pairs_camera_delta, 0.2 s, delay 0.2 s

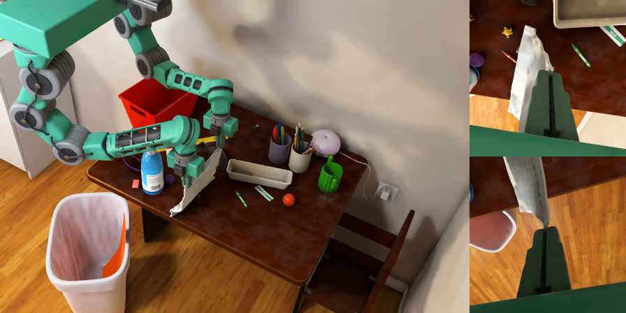R -155 100 1647, -3 72 69, 88 35 -33, 2. L -50 -31 1790, -2 72 69, 87 35 -34, 2. Base. Camera 2184, 7 -71 -70

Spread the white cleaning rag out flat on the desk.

R: position x=+42 y=+57 z=+22 rotation rx=+0.7 ry=-0.6 rz=+0.6 grip=-1 | L: position x=+43 y=+57 z=+21 rotation rx=+0.6 ry=-0.7 rz=+0.6 grip=-2 | base forward=+0 left=+0 turn_left=+0.0
